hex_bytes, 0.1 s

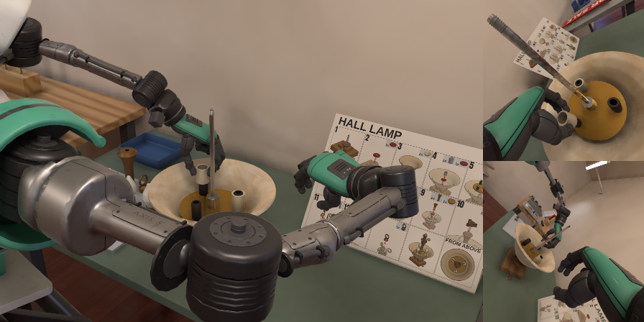R 138 512 826, -10 81 57, -62 -50 60, 28, tips 15 25 124, 24 68 125, 6 69 125, -10 40 66, -21 39 60. L -83 597 1066, 1 100 2, -100 1 -7, 22, tips 16 -28 124, 24 -65 125, 6 -67 125, -10 -43 56, -22 -42 51. Base. Camera 1504, 1 47 88, 100 -1 0

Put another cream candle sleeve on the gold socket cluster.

800800800800800800B408008008008008008008008008008008008008008008007F880586E800800800EAA800800800800800800800800800800800800800800800800800800
